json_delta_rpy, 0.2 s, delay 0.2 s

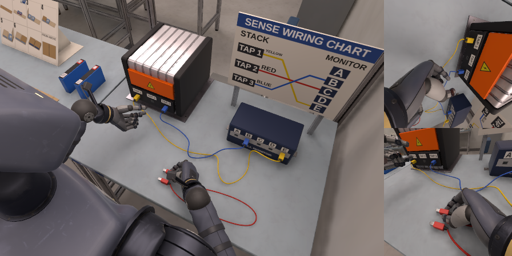R 370 -16 864, -5 68 -73, 100 7 0, 2, tips 15 33 124, 16 57 125, 6 44 69, -10 40 60, -21 40 54. L 486 167 991, 77 -62 -15, -4 -29 96, 14, tips 15 -27 124, 15 -67 125, 6 -44 75, -10 -40 66, -22 -39 59. Base. Camera 35 -267 1692, 53 27 -80, 46 -89 1

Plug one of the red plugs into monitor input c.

{"right": {"position": {"x": 0.4, "y": -2.1, "z": 22.6}, "rotation": {"roll": 0.1, "pitch": 2.3, "yaw": -3.5}, "grip": 0.00, "middle": {"middle_x": 0.0, "middle_y": 0.1, "middle_z": -1.6}, "little": {"little_x": -0.1, "little_y": 0.2, "little_z": -0.9}}, "left": {"grip": 0.15}}
